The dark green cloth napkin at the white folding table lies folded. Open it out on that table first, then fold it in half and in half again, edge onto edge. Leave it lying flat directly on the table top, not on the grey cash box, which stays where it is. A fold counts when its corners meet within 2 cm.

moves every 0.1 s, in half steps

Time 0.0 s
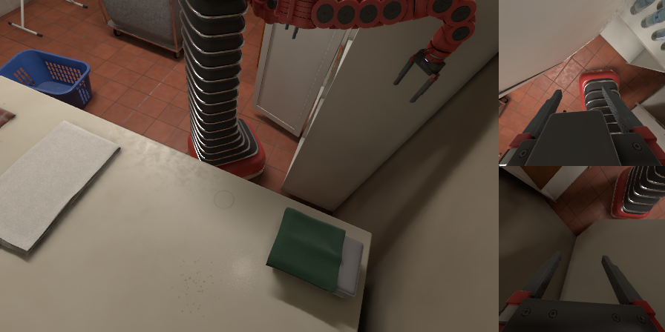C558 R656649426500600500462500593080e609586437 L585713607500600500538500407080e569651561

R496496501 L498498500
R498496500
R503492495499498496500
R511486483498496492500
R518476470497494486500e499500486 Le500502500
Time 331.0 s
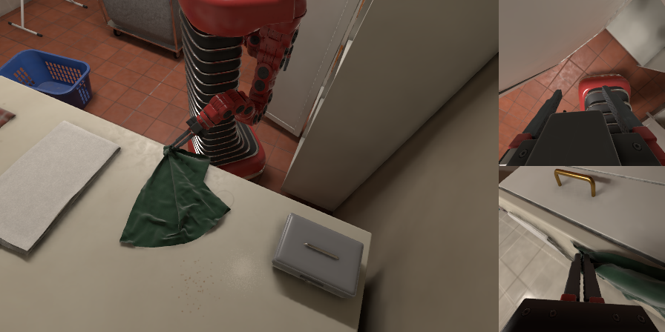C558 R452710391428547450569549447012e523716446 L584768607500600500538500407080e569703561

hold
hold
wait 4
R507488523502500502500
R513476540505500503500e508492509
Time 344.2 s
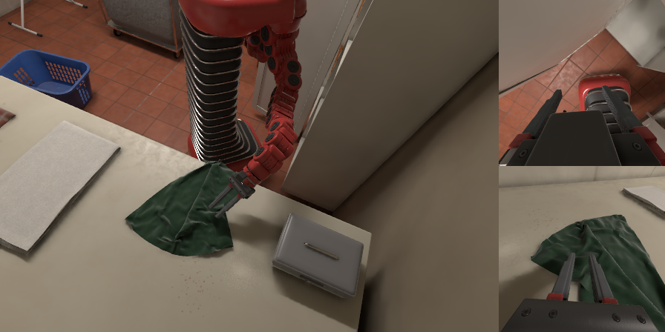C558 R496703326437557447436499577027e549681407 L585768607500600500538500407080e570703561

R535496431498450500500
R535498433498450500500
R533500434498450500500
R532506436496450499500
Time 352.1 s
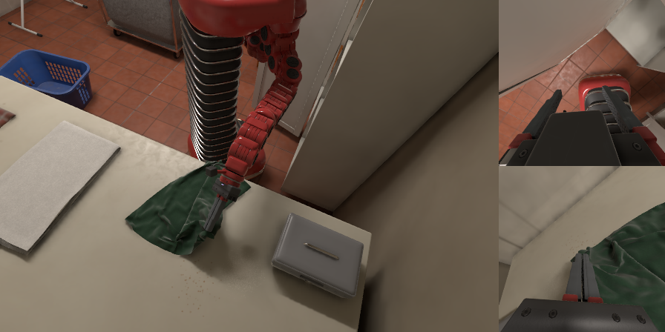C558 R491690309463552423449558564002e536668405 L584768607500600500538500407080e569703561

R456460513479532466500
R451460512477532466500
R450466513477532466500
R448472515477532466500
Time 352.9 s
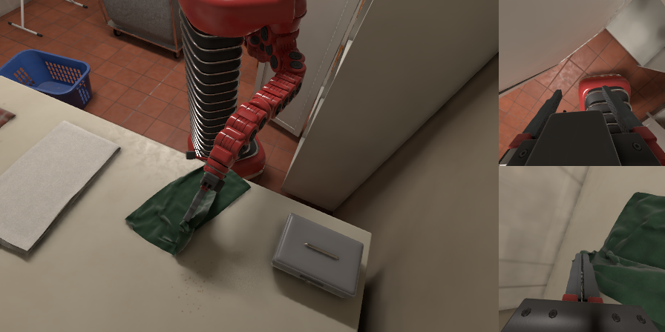C558 R476681313454548425495583556002e533657406 L584768607500600500538500407080e569703561

R444486514475532466500e475494499 Le500500502
R444492514475532466500e471506498
R444500514475530466500e471510500 Le500498498
R446504513475530466500
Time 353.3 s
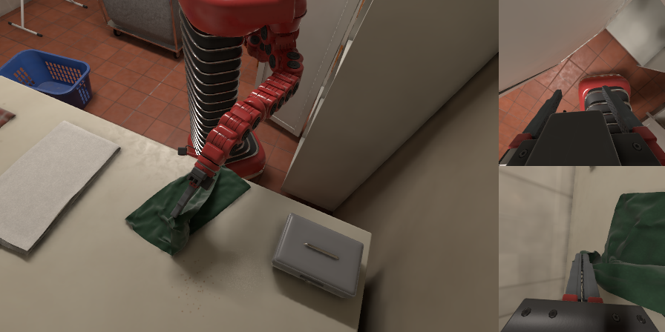C558 R468680315450546427518588543002e529656406 L584768607500600500538500407080e569703561

R448508513473530467500
R450512513472530465500
R450518515474530465500
R452520514475528466500
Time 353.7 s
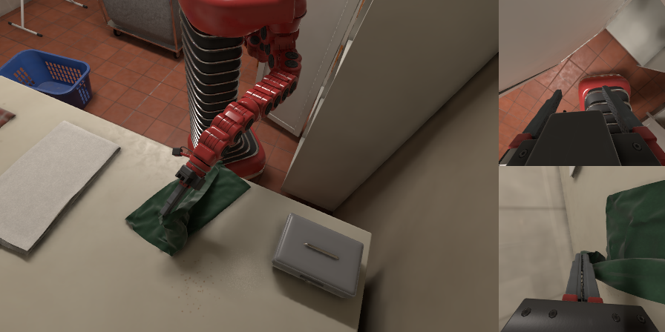C558 R460683316447545428540588526002e525656406 L584768607500600500538500407080e570703561

R450524515475528466500
R452530514473528467500
R454536514473530467500
R455542511473530467500
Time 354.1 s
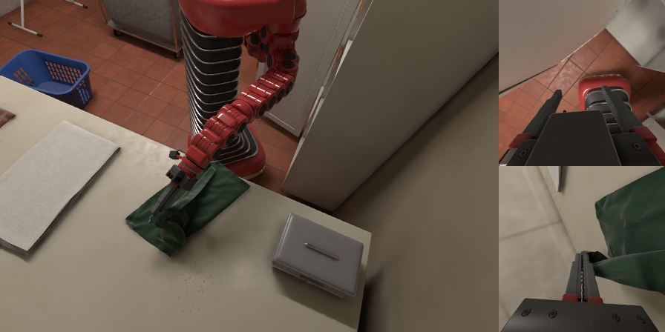C558 R453687318444545431557582506002e521658406 L584768607500600500538500407080e570703561

R457544511473528467500
R459544511473528467500
R459544511471528467500
R465542509473526469500
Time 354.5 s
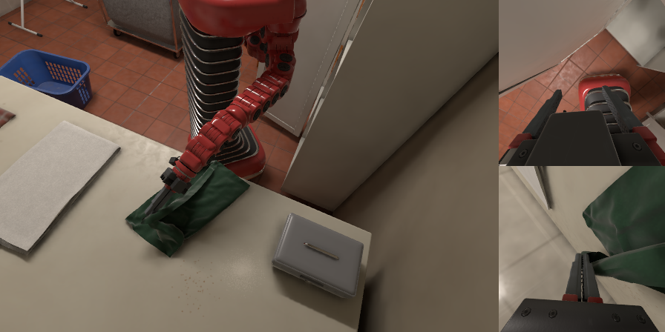C558 R447694319441545433570570486002e517663406 L584768607500600500538500407080e570703561

R473534508481520477500
R483520506489510486500
R495508503494504493500
R496500503
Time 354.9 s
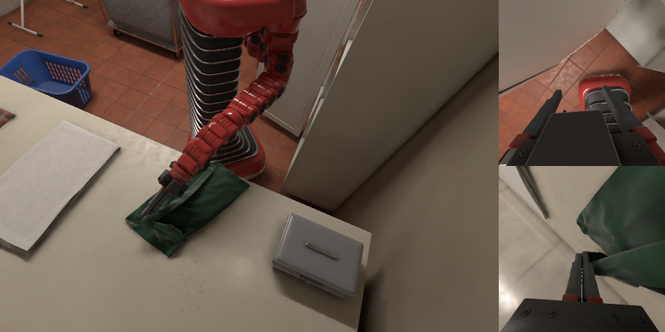C558 R445698320440545433574563476002e515666406 L584768607500600500538500407080e570703561

hold
hold
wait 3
R485512507495506495500
R472528512492512489500
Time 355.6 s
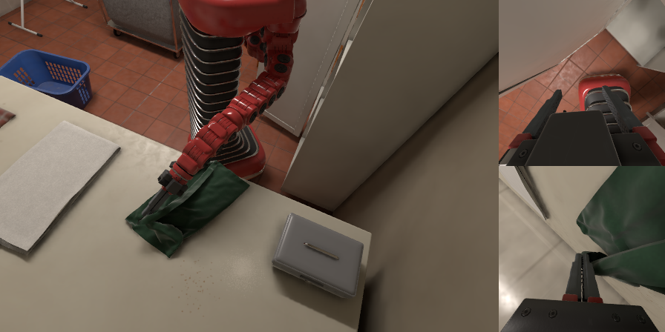C558 R444698320440545434574563476002e514666406 L584768607500600500538500407080e570703561

R459542517487518484500
R453546518484520483500
R457546517484520483500
R461542516487518486500
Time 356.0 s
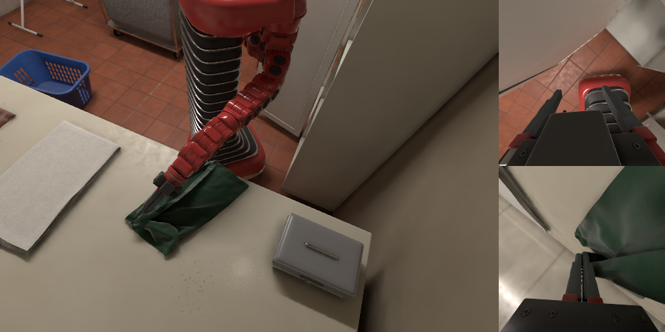C558 R438705322437545437576554464002e510672406 L584768607500600500538500407080e570703561

R472530512
R485516507495506495500
hold
R498498502
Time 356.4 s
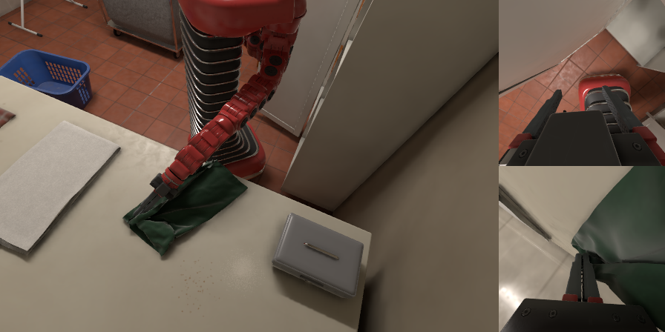C558 R435709324436545438576550458002e507675407 L584768607500600500538500407080e570703561

hold
hold
hold
hold
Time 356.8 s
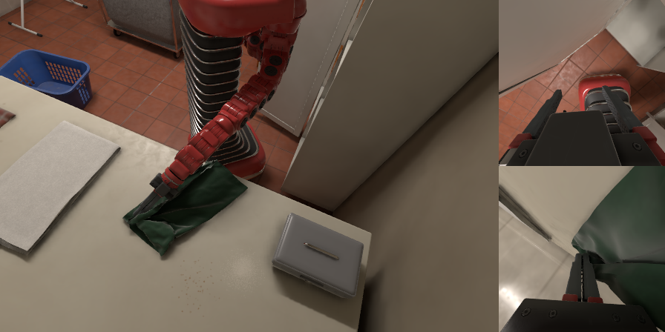C558 R435709324436546438576550458002e507674407 L584768607500600500538500407080e570703561

hold
hold
R500498502500500500516
hold
hold
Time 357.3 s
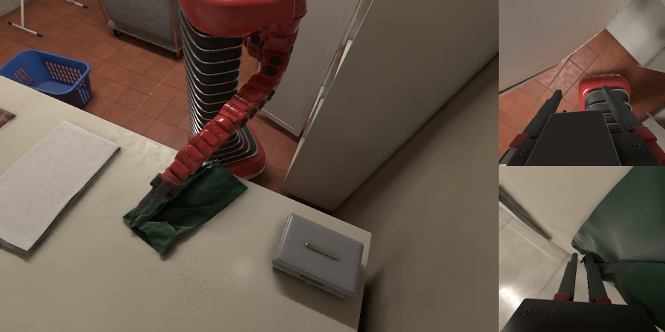C558 R435709324436546438576550458018e507675407 L584768607500600500538500407080e570703561

hold
hold
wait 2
R477496519500502500500
R456492536500504500500
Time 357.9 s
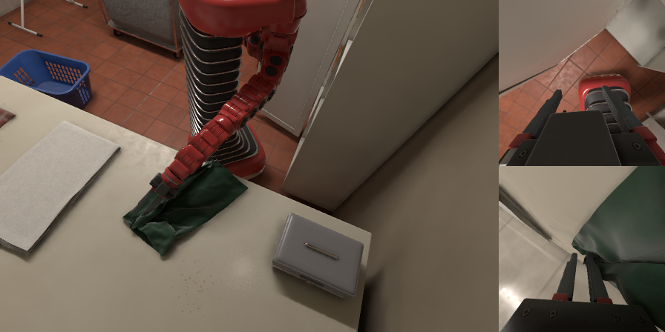C558 R434709325436546438576550458018e507675407 L584768607500600500538500407080e570703561

R439486552508502507500
R439480558515500513500
R455478548525492521500e487468515
R472478534530484526500e492466510 Le500496500
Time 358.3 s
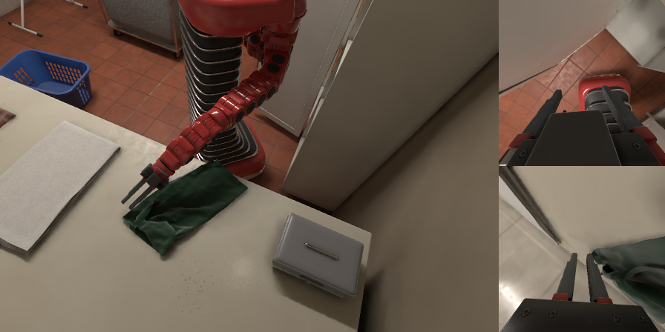C558 R425706332433546441572558463018e504670409 L584768607500600500538500407080e570703561

R486480523534480528500e495460505 Le502496500
R493482516537476529500
R497480515537476529500
R499476513537476529500
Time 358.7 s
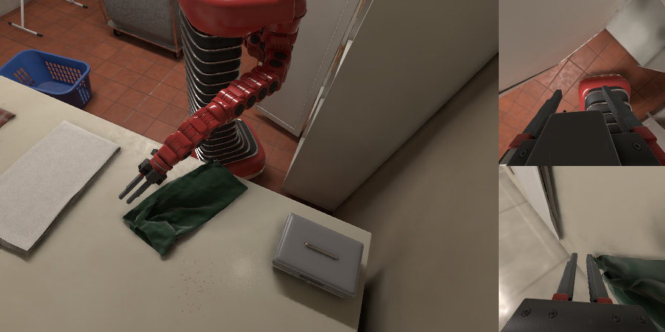C558 R424703335433546442565574484018e503663410 L584768607500600500538500407080e570703561

R504478509537476529500e505464503
R504480511539476529500e504482501
R506482509539476529500e511492502 Le498506500
R508484509536474527500e511500504
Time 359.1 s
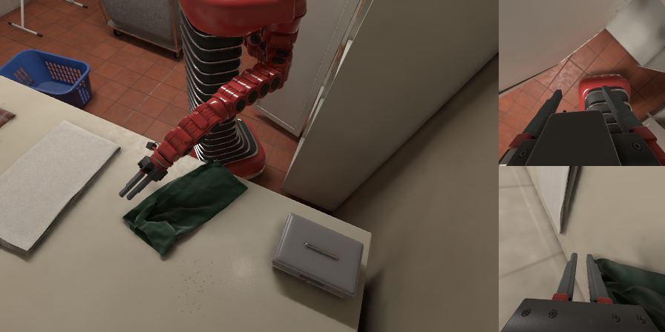C558 R425701336434548443554584508018e504659411 L584768607500600500538500407080e570702561

R509486506535474529500e515508503
R508486507535472529500e513518503 Le500504500
R507490505535472529500e511520504 Le500500502
R507494503535472529500e507514503
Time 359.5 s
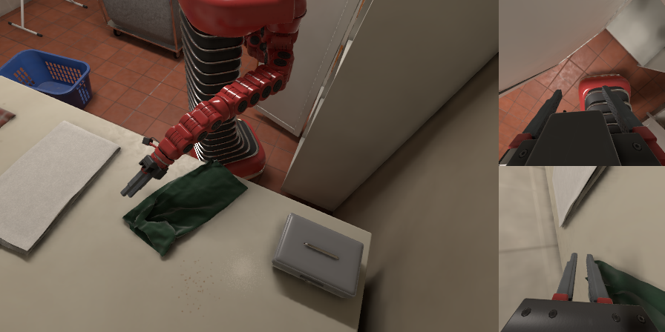C558 R426699337435549442538587531018e506660412 L584768607500600500538500407080e569703561

R507494503533472530500e507520505
R507492503533472530500e507520505 Le500506500
R507496505533472530500
R509494502533472530500
